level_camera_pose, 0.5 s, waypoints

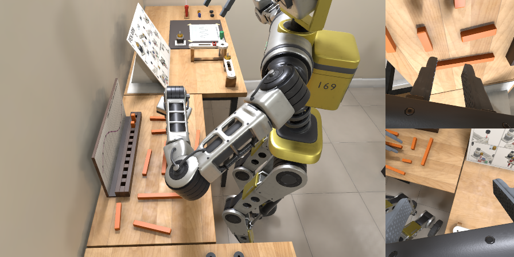R 85 392 1082, -51 82 -27, -47 0 88, 110. L -70 681 760, -9 88 47, -93 -24 28, 34. Base. Camera 769, 0 69 72, 100 0 0
R521598521449582473453500588110 L482670440491588547407476528034 B500500500

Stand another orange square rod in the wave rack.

L489675438496573568400497498034
